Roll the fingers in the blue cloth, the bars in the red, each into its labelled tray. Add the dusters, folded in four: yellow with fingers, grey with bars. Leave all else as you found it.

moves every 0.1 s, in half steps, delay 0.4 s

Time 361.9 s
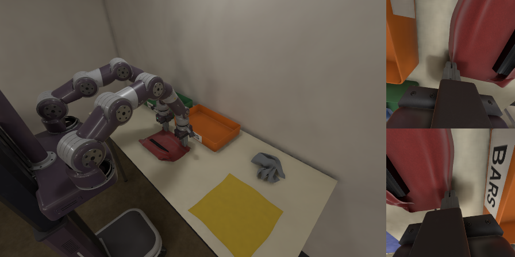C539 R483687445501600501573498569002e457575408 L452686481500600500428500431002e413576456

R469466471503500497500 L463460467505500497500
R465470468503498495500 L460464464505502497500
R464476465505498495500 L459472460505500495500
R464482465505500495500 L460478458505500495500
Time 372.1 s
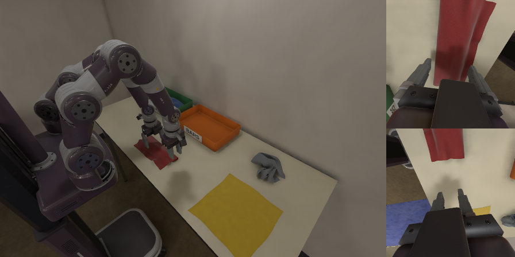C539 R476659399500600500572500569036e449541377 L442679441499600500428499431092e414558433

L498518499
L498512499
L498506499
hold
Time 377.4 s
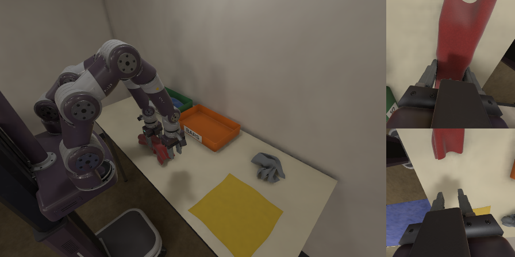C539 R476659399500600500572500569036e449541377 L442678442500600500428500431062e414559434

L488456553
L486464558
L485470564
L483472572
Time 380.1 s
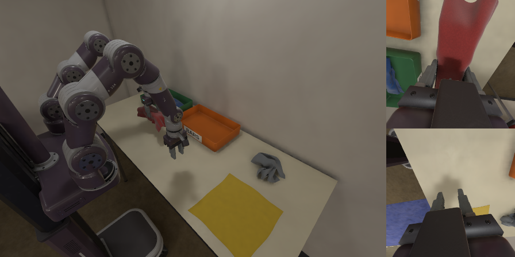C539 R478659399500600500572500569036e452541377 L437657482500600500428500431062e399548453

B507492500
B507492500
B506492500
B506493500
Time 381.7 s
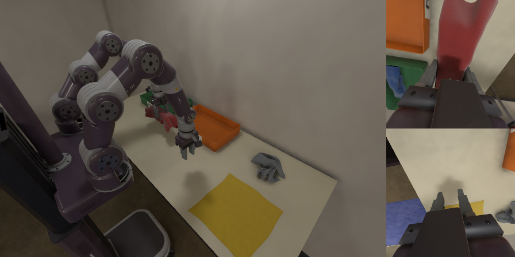C539 R491659398500600500572500569036e465541376 L449656481500600500428500431062e412548452

B505493500
B506493500
B506493500
B507492500
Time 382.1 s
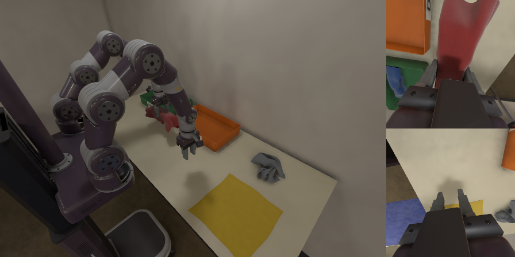C539 R493659397500600500572500569036e467541375 L452656481500600500428500431062e414548451

B507492500
B507492500
B506492500
B506492501
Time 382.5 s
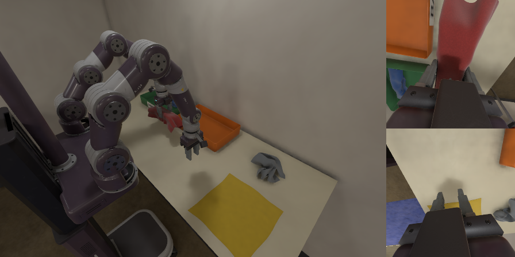C539 R496659397500600500572500569036e470541375 L455656480500600500428500431062e417548451

B506493501
B506494500
B505495500
B503496500
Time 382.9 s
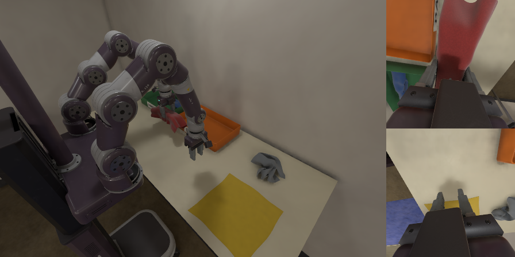C539 R501659396500600500572500569036e474541375 L459656480500600500428500431062e421548450

B502497500
hold
B501499500
hold
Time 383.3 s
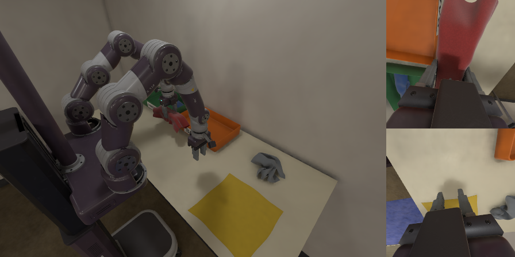C539 R504659396500600500572500569036e478541374 L463656479500600500428500431062e425548450

B502498500
B503497500
B504495500
B504495500
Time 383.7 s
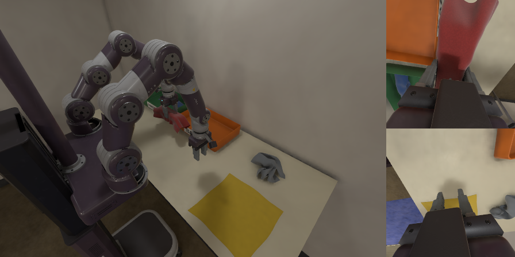C539 R505659396500600500572500569036e479541374 L463656479500600500428500431062e426548450

B505494500
B506493500
B507492500
B507492500
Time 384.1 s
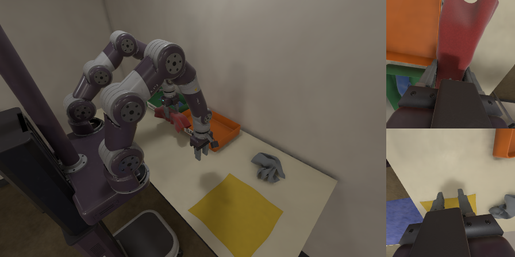C539 R507659396500600500572500569036e481541374 L466656479500600500428500431062e428548450

B507492500
B507492500
B507492500
B506492500
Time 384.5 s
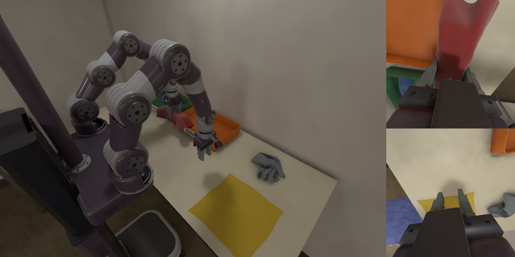C539 R511659396500600500572500569036e484541374 L469656479500600500428500431062e431548450

B506493500
B505494500
B505494500
B504495501
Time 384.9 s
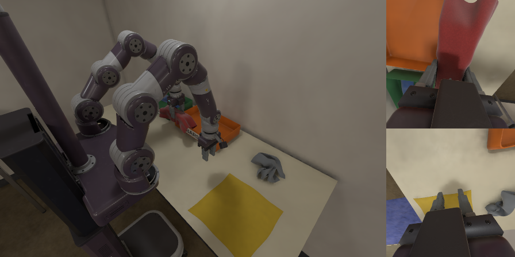C539 R515659395500600500572500569036e489541373 L474656478500600500428500431062e436548449

B503497500
B502498500
hold
hold
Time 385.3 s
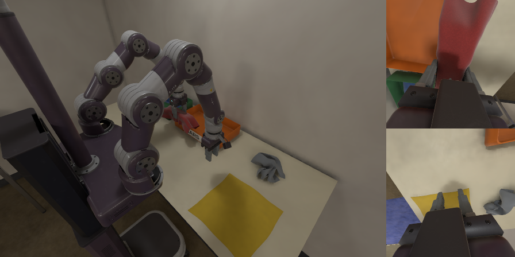C539 R519659395500600500572500569036e493541373 L477656478500600500428500430062e440548449

B501499500
B502497500
B503496500
B504495500
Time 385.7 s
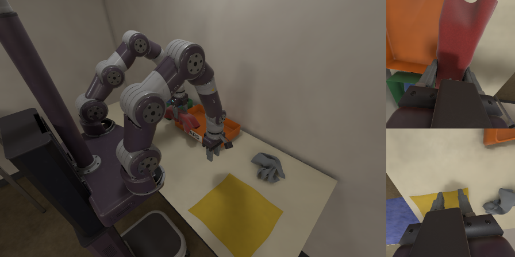C539 R520659395500600500572500569036e494541373 L478656478500600500428500430062e440548449

B505494500
B506493500
B506493500
B507492500
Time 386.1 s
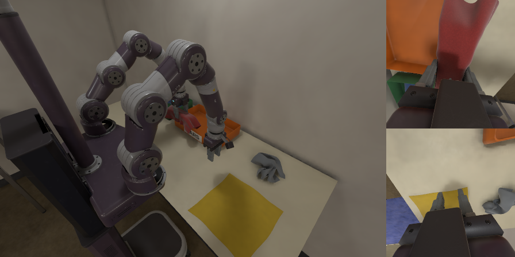C539 R521659395500600500572500569036e495541373 L479656478500600500428500430062e442548448

B507492500
B507492500
B506492500
B507492500
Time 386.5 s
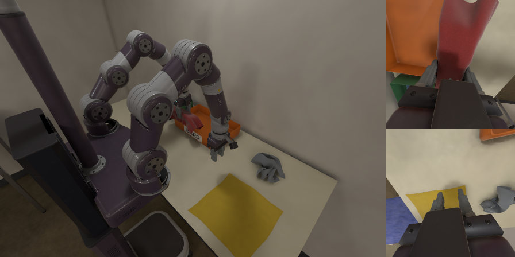C539 R525659394500600500572500569036e498541372 L483656477500600500428500430062e445548448

B506493500
B506493500
B505494500
B504495501
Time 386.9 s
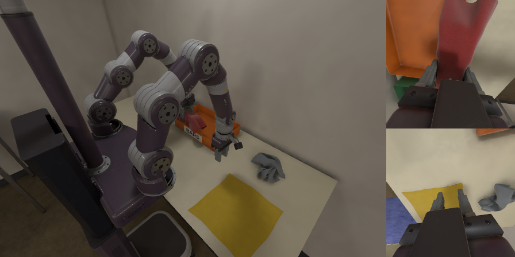C539 R529659394500600500572500569036e503541372 L487656477500600500428500430062e449548448

B503496500
B503497500
hold
hold
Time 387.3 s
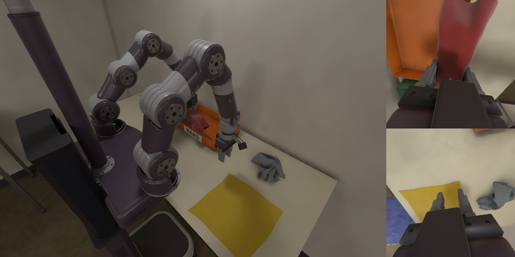C539 R533659393500600500572500570036e507541371 L491656476500600500428500430062e454548447

B501499500
B502497500
B504495500
B505494500
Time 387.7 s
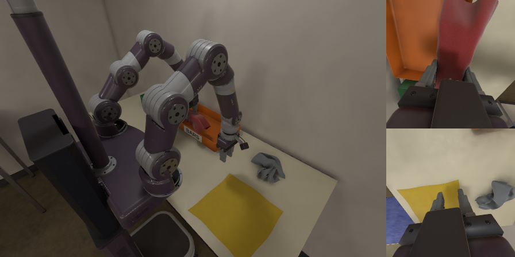C539 R534659393500600500572500570036e508541371 L492656476500600500428500430062e455548447

B506493500
B506492500
B507492500
B506493500
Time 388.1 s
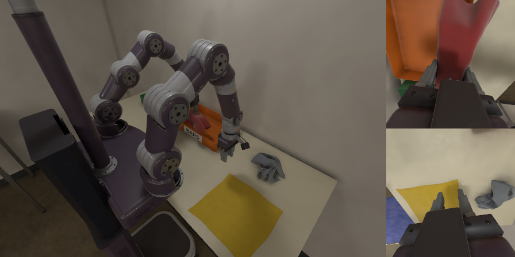C539 R536659393500600500572500570036e509541371 L494656476500600500428500430062e456548447

B506494500
B505494500
B504496500
B502497500
